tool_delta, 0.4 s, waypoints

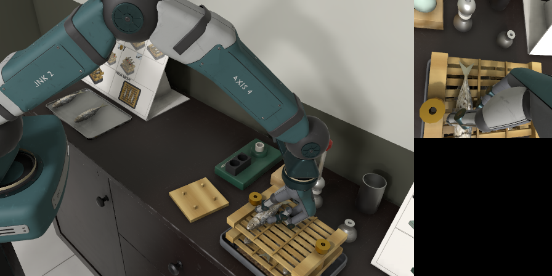R 141 657 585, -60 80 -2, 80 60 3, 4, tips 45 22 125, 21 43 119, 5 40 64. Base. Camera 1597, 0 60 80, 100 -1 0

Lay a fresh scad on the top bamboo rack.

R499501500500500500499t505496498i500500500m500500500 B500500500
